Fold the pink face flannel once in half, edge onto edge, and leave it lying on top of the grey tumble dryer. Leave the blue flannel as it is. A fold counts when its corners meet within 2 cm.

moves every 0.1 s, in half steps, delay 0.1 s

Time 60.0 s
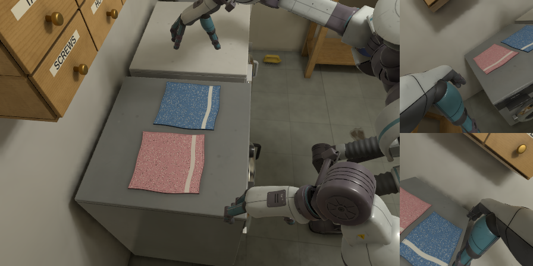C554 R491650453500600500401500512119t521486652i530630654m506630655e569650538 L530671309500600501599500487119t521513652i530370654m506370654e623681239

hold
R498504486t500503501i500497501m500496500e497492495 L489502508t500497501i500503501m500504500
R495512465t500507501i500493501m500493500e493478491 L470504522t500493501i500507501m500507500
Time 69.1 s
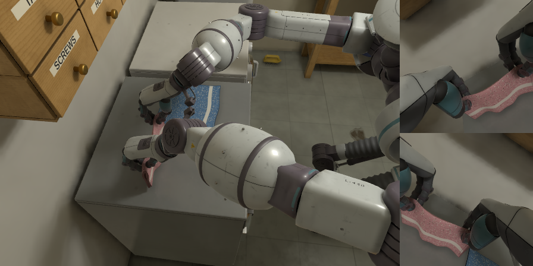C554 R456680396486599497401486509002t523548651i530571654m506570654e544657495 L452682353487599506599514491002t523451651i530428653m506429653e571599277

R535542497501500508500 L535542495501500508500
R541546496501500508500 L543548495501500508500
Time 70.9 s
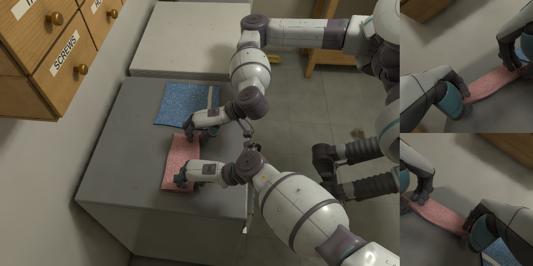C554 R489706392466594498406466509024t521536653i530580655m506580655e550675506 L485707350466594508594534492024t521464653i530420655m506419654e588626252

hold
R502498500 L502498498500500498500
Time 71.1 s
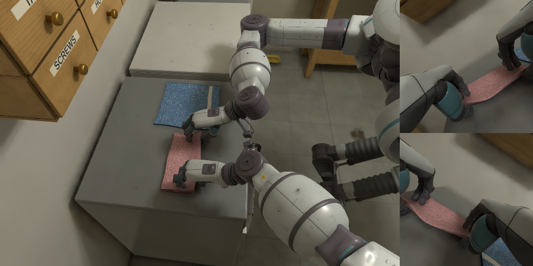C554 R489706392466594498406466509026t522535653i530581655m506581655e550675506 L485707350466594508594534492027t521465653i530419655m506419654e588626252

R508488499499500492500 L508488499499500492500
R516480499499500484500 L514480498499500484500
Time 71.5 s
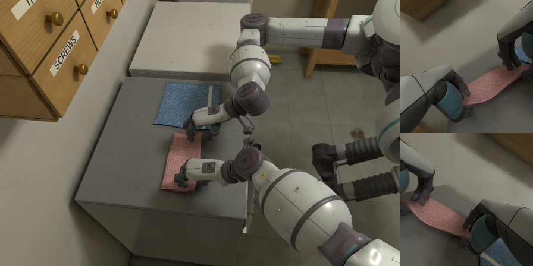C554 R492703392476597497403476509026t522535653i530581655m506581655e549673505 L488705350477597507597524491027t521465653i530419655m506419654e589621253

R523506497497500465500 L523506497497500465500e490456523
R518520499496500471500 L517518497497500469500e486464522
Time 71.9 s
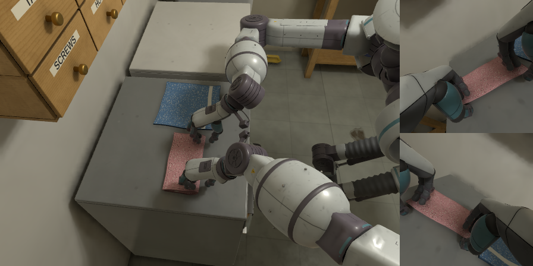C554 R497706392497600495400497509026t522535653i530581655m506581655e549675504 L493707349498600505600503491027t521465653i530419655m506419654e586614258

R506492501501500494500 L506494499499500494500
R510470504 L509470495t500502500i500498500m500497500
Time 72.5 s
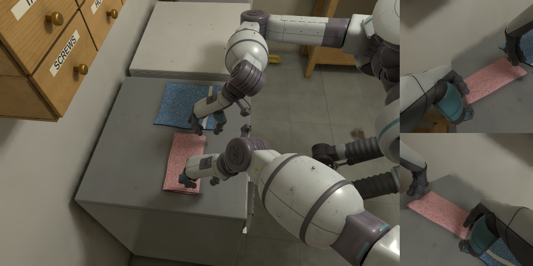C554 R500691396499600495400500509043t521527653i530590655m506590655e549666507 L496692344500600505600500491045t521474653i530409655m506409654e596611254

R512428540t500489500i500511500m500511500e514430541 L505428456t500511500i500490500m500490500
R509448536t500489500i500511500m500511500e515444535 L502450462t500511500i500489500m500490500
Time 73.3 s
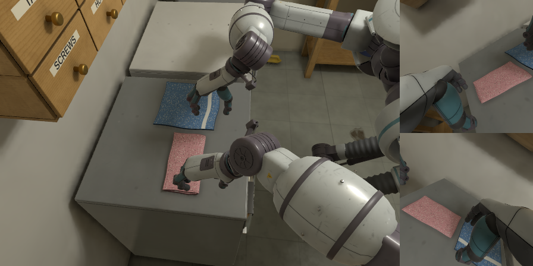C554 R502679403500600495400500510079t521508653i530608655m506608655e551655513 L496681337501600505600500491080t521492653i530392655m506392654e603613249

hold
hold
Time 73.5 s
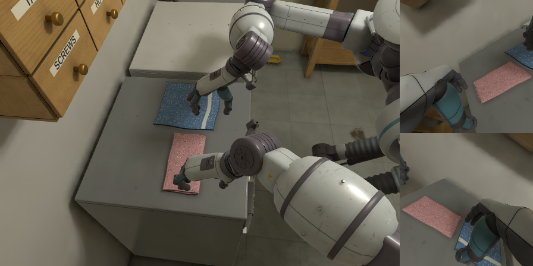C554 R502679403500600495400500510079t521508653i530608655m506608655e551655513 L496680337500600505600500491080t521492653i530392655m506392654e603613249

hold
hold
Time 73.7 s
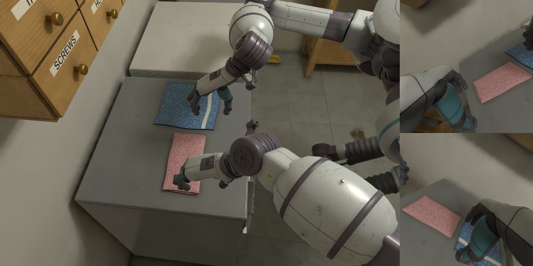C554 R502679403500600495400500510079t521508653i530608655m506608655e551655513 L496681337501600505600500491080t521492653i530392655m506392654e603613249

hold
hold
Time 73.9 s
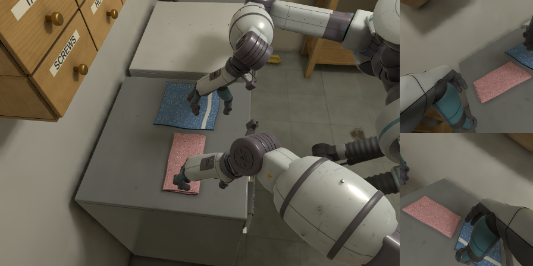C554 R502679403500600496400500510079t521508653i530608655m506608655e551655513 L496681337500600505600500491080t521492653i530392655m506392654e603613249

hold
hold
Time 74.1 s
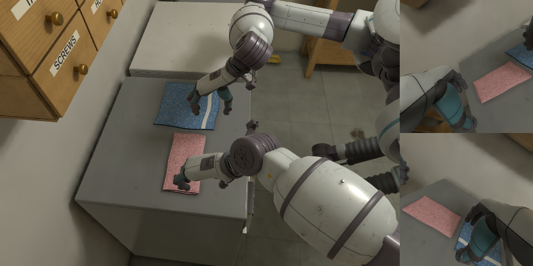C554 R502679403500600495400500510079t521508653i530608655m506608655e551655513 L496681337500600505600500491080t521492653i530392655m506392654e603613249

done
